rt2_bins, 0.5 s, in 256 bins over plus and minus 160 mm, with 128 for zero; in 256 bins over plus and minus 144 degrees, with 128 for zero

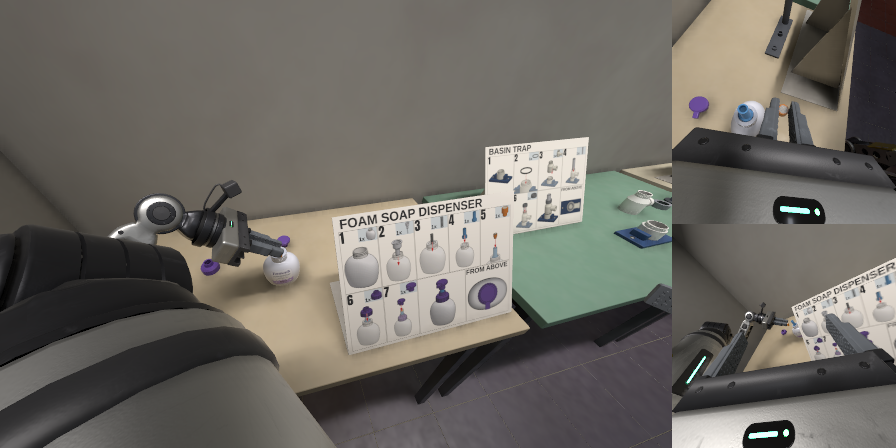R 323 -73 378, 12 99 -7, 90 -14 -40, 110. L 263 385 179, 69 -34 -64, -45 -89 0, 14. Base. Head 43 40. Camera 102 58 528, 56 53 -64, 68 -73 0

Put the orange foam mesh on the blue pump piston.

0 128 128 128 128 128 128 0 144 161 126 128 128 128 230 128 128 128 128 128
